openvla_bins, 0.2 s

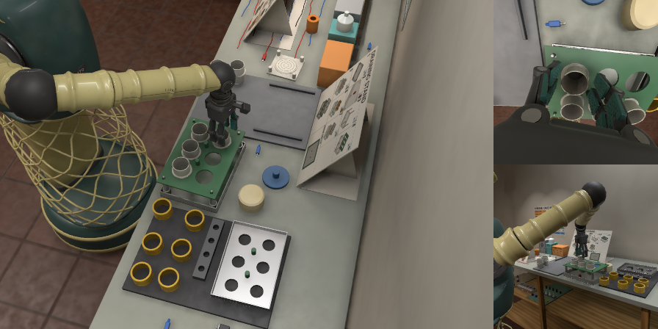R -71 -103 1561, 1 58 82, -51 70 -49, 59. Camera 1354, -1 -58 -82

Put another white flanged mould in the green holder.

131 102 130 128 126 125 149
